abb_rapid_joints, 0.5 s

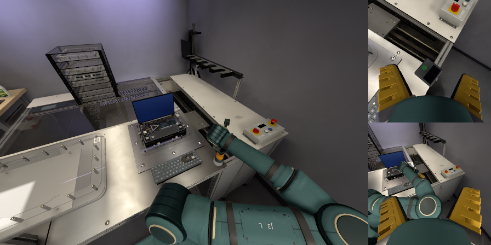R joints -32 -25 -9 130 37 41 103, 338 -56 483, 38 83 -41, 93 -36 12, 87. L joints -43 93 -116 145 112 82 96, 413 354 182, 56 25 -79, 41 -91 0, 87. Torso joints 180. Camera 48 75 675, 34 68 -65, 90 -45 0
T_ROB_R: MoveAbsJ [-31.6,-25.4,-9.1,130.2,36.7,40.6,103.2], vmax, fine, tool0;
T_ROB_R: g_MoveTo 87.0;
T_ROB_L: MoveAbsJ [-42.7,93.1,-116.3,145.0,112.2,82.1,96.5], vmax, fine, tool0;
T_ROB_L: g_MoveTo 87.0;
Set_torso [179.8];

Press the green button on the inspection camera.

T_ROB_L: MoveAbsJ [-37.4,87.9,-114.8,143.0,111.2,94.3,73.7], vmax, fine, tool0;
